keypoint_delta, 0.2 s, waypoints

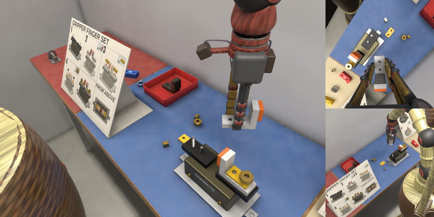R 139 374 383, 0 100 0, 16 0 99, 31. Camera 554, -6 66 75, 100 9 0

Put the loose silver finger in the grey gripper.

R453499491490499521508499478
